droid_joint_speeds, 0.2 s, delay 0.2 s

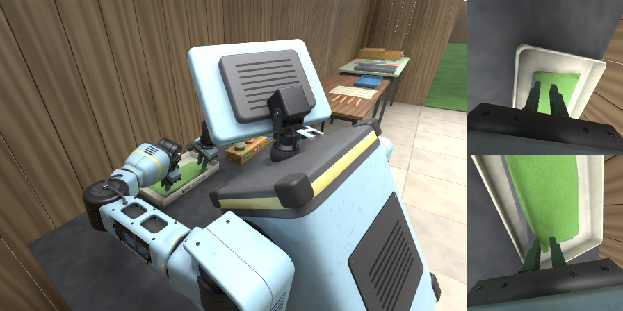R joints 119 26 -86 80 72 -78 -41, 667 -135 52, 35 5 -94, 93 9 35, 19. L joints 125 18 -95 81 -107 79 -18, 642 73 53, 35 4 -93, 93 10 36, 19. Torso joints 323. Base. Camera -115 407 646, 62 -60 -51, -70 -71 -3

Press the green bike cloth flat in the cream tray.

[-0.12, -0.02, -0.04, -0.05, -0.09, 0.12, 0.01, 0.83, -0.05, -0.03, -0.16, -0.06, -0.01, -0.18, 0.03, 0.82, 0.002, 0.000, 0.000, 0.00]
